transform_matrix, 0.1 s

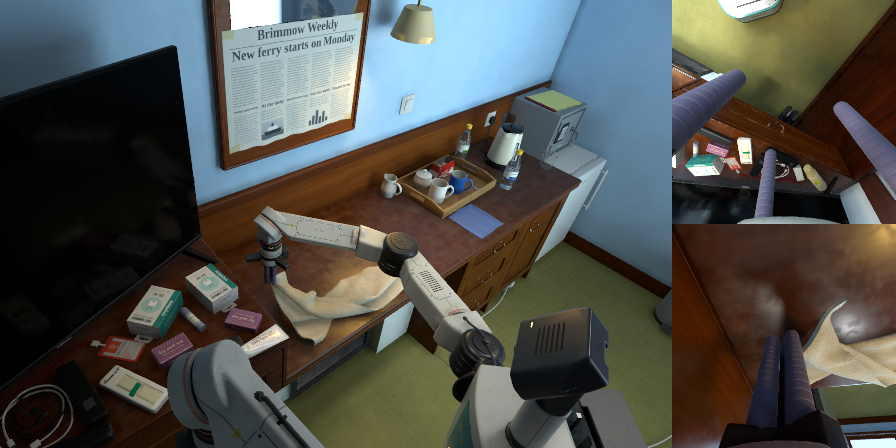R 648 -600 117, 0 1 -100, -12 -99 -1, 9. L 574 147 482, 0 0 -100, 0 100 0, 116. Camera 453 425 1205, 0 -78 -62, -99 -7 9
right matrix: 0.993 -0.116 0.000 0.648 -0.116 -0.993 0.006 -0.600 0.000 -0.006 -1.000 0.117; gripper: 0.009
left matrix: -1.000 0.000 -0.001 0.574 0.000 1.000 0.002 0.147 0.001 0.002 -1.000 0.482; gripper: 0.116

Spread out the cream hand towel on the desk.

right matrix: 0.987 -0.159 -0.001 0.649 -0.159 -0.987 -0.001 -0.607 -0.001 0.002 -1.000 0.166; gripper: 0.005
left matrix: -1.000 0.000 -0.002 0.574 0.000 1.000 0.002 0.147 0.002 0.002 -1.000 0.481
